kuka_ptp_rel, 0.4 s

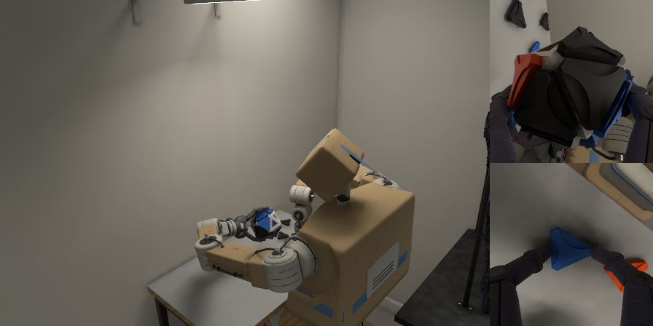R joints 104 15 -115 124 -64 -1 75, 286 -143 22, -1 2 -100, -51 86 2, 43, tips 0 -30 146, 0 30 147. L joints 78 7 -88 52 -30 53 -123, 448 -101 164, -25 -95 -21, 4 -22 97, 115, tips 0 64 148, 0 -68 147. Torso joints 468. Base. Camera -529 935 1020, 67 -64 -38, -71 -70 -5

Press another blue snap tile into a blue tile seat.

R: PTP_REL {A1 9.65, A2 1.89, A3 5.51, A4 5.87, A5 -1.74, A6 6.98, A7 3.92}
R: GRIP(28.3)
L: PTP_REL {A1 -0.74, A2 0.60, A3 3.37, A4 0.17, A5 -4.73, A6 -0.96, A7 8.84}
L: GRIP(100.4)
SET_torso({t1 -1.1})
